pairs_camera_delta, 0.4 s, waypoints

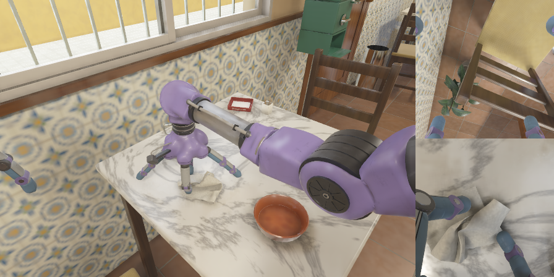R -56 123 790, 3 81 58, 0 -58 81, 58, tips 0 -39 179, 146 0 157, 0 39 179, -146 0 157. L -431 103 443, -5 81 58, 94 -17 31, 195, tips 0 110 179, 110 0 179, 0 -110 179, -110 0 179. Camera 1326, -3 -81 -58

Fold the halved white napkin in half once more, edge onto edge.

R: position x=+0 y=+1 z=+1 rotation rx=+0.2 ry=+0.1 rz=+0.0 grip=+43 thumb thumb_x=+0 thumb_y=-26 thumb_z=-1 index index_x=-1 index_y=+0 index_z=+0 middle middle_x=+0 middle_y=+24 middle_z=-1 ring ring_x=+0 ring_y=+0 ring_z=+1 | L: position x=+0 y=+0 z=+0
